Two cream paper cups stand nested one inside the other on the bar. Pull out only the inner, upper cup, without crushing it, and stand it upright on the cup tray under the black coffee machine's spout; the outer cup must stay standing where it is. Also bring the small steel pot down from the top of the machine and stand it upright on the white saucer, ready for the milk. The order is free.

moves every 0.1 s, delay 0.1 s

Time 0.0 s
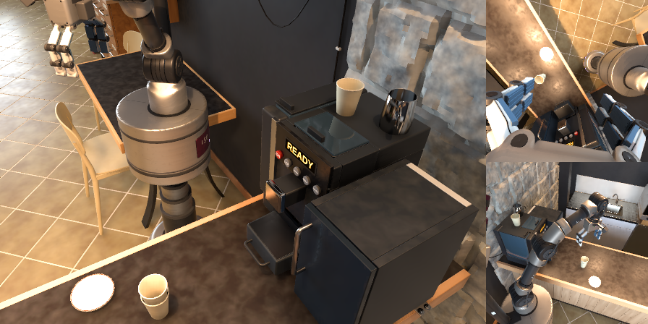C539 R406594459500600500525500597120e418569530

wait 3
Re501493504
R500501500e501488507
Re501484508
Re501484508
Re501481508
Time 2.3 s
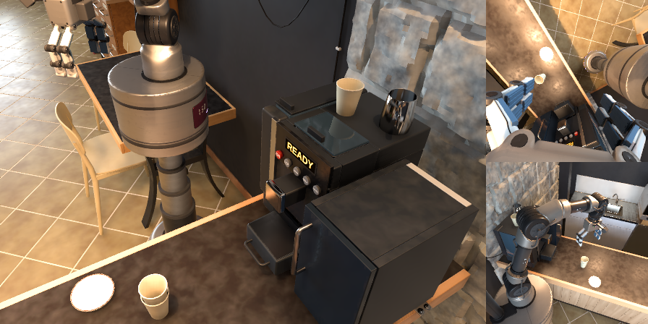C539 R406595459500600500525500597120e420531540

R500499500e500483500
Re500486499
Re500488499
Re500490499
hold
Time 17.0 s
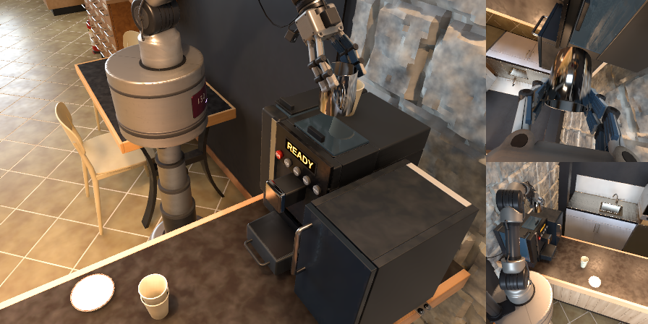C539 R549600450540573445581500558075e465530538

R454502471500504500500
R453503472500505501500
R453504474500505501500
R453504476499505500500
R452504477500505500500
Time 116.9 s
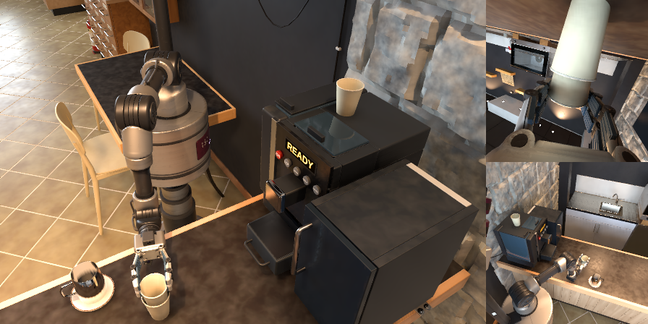C539 R436721400523500403597500523066e422642482

hold
hold
hold
hold
hold
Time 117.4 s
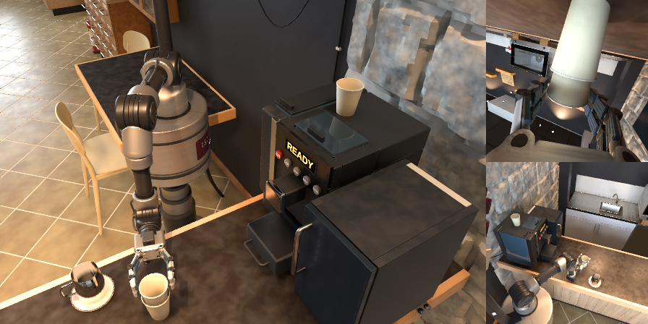C539 R436721400523500403597500523080e422642482

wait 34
R500502500
R500504501500500500496
R499505501
R499505500
hold
hold
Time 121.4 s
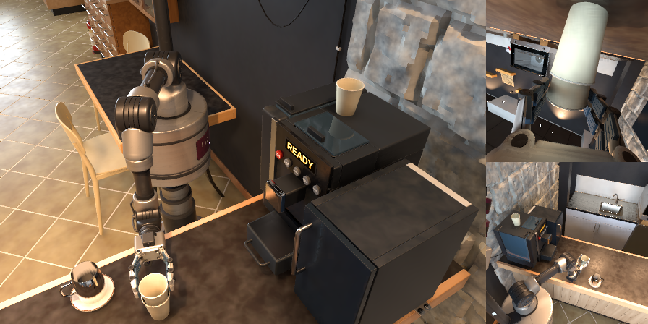C539 R436723401524500403597500524076e422644482

hold
R500500500500500500496
hold
hold
hold
R500500500500500500493
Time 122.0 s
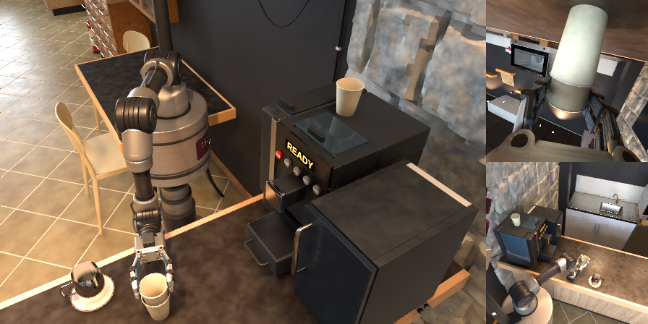C539 R436723401524500403597500524072e422644482

hold
hold
hold
hold
hold
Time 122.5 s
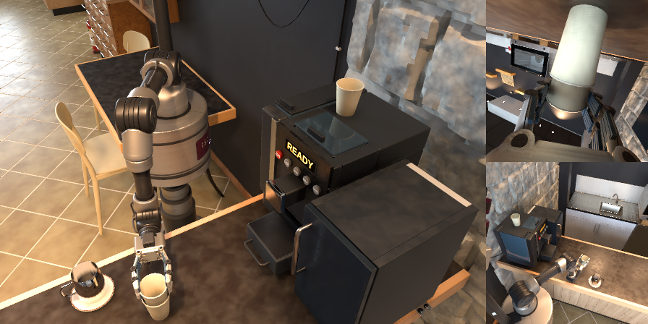C539 R436723401524500403597500524066e422644482

R500499500
R500498500
R500497500
R500497500
R500497500
R500497500
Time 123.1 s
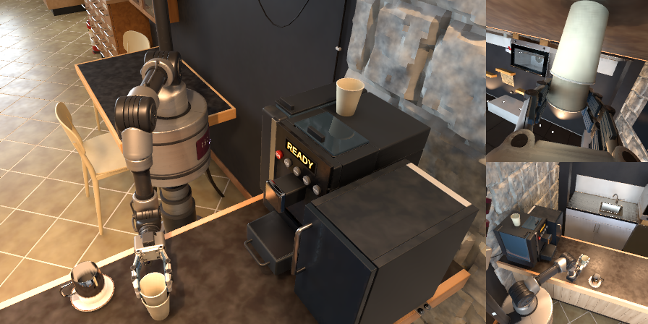C539 R436722401524500403597500524065e422643482

hold
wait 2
R500500500
R500498500
R500495500
R500493500
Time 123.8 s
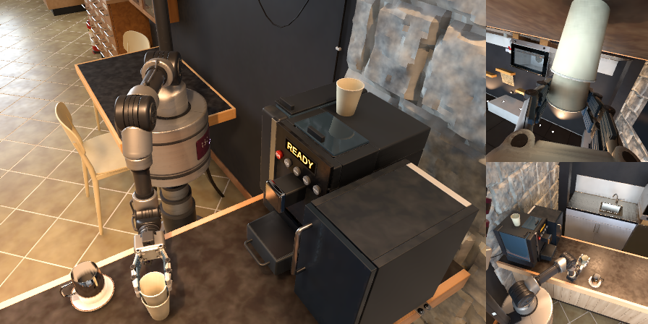C539 R436722401524500403597500524065e422642482

R500491500
R500489500
R500488500
R500488501
R500487500
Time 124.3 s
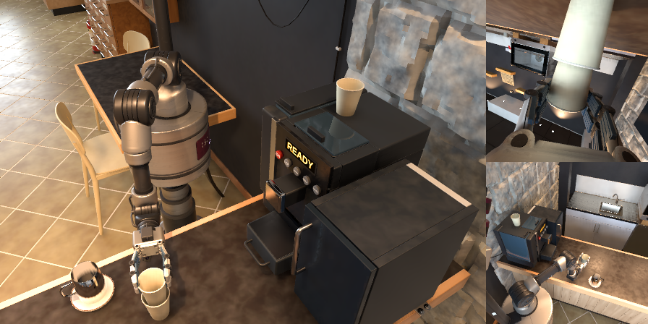C539 R436717401523500403597500523065e422637483

R500488500
R500488499
R500488499
R500489500
R500489500
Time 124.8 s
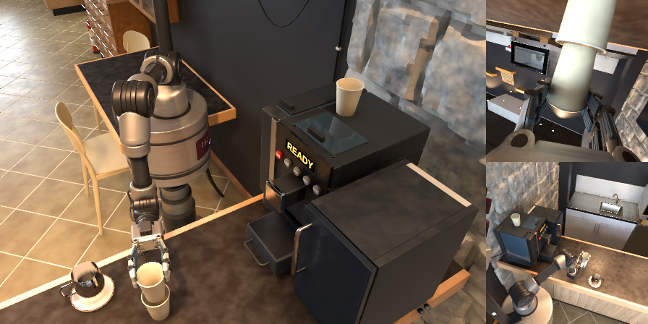C539 R436711401523500403597500523065e422631484

R501490500
R501491500
R500494500
R500497500
hold
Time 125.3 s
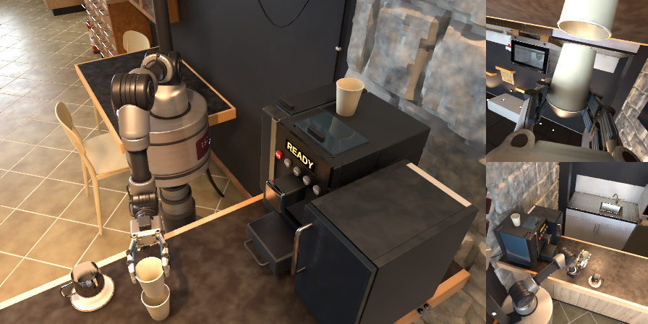C539 R436706401524500403597500524065e422627485

hold
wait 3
R501500500500499500500
R503499501
R505499502500497500500
R508499503500496500500
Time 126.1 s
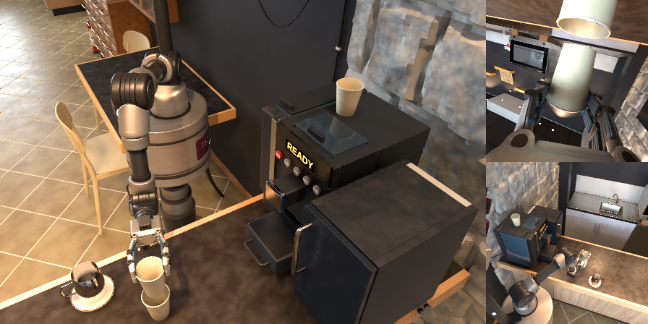C539 R437706401525500403597500525065e422627485

R510499504500495500500
R512498505500494500500
R514498505500492500500
R514498505500491500500
R515498505500491500500
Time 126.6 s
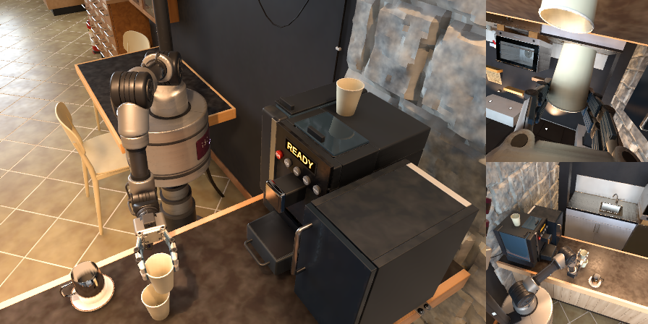C539 R443705403535500406594500535065e421626486

R517498506500490500500
R518498507500488500500
R517498508500488500500
R517498509500488500500
R518499509500487500500
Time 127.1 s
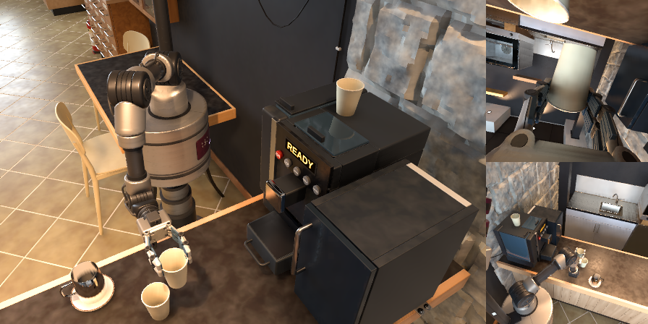C539 R451704407552500414586500552065e420626486

R518500509500487500500
R517500509500487500500
R517500509500487500500
R516500509500487500500
R516500509500487500500
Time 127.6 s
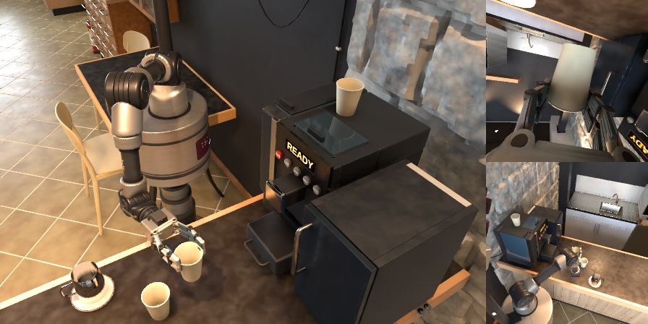C539 R460704411570500428572500570065e418626486

R516500509500487500500
R516500509500487500500
R516500510500486500500
R515500510500487500500
R515500510500487500500
